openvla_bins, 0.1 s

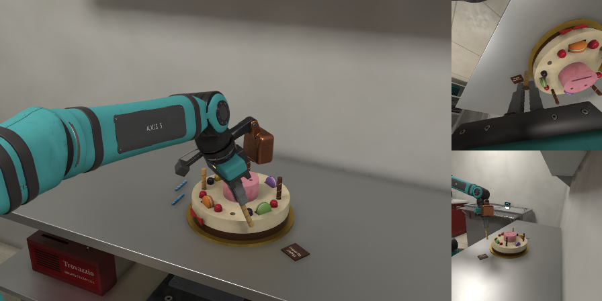R 31 101 1050, 33 76 56, -47 -38 80, 11. Camera 1489, 1 -91 -43

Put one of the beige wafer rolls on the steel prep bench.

128 136 127 134 138 118 17
